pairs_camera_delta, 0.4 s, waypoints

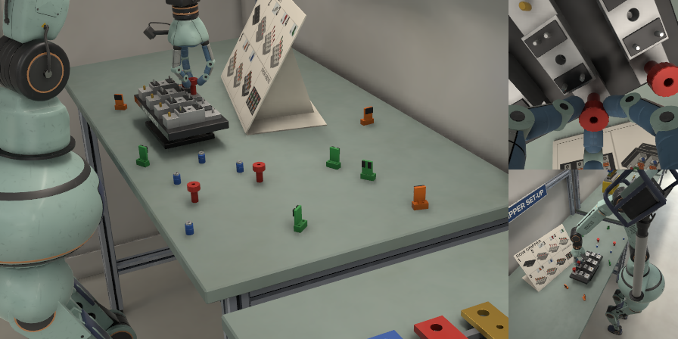R -145 -211 1882, 6 90 43, 61 -37 70, 20, tips 0 -17 146, 16 9 146, -15 9 146. Base. Camera 724, -6 -90 -43

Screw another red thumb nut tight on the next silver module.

position x=+1 y=+0 z=+1 rotation rx=+3.5 ry=+48.7 rz=+23.6 grip=-15 thumb thumb_x=+0 thumb_y=+14 thumb_z=-7 index index_x=-18 index_y=-9 index_z=-10 middle middle_x=+17 middle_y=-10 middle_z=-10 | base forward=+0 left=+0 turn_left=+0.0
